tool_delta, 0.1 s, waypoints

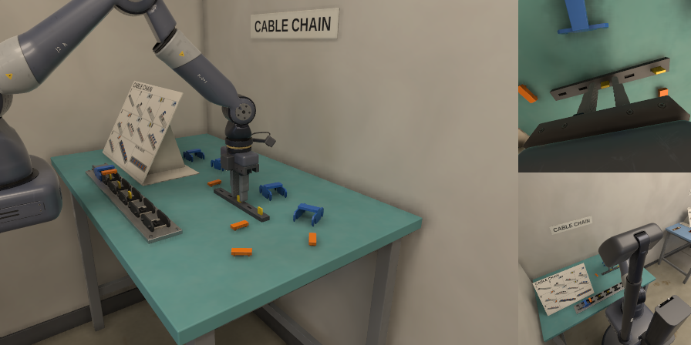R -49 382 913, 0 100 0, 59 0 -81, 29. Base. Camera 414, 0 33 94, 100 -1 0

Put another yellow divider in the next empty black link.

R500501504500499501500 B500500500
